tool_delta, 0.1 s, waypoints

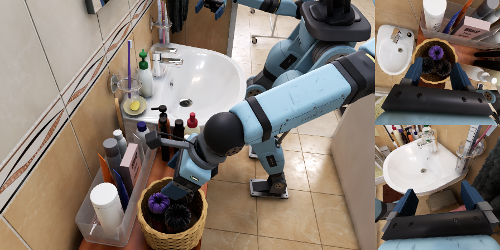R 93 477 1304, -53 33 -78, -84 -11 53, 94. L -26 483 360, -54 84 7, 13 0 99, 62. Camera 701, 0 67 74, 100 0 0

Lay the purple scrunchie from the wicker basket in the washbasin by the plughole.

R500500500 L507500558
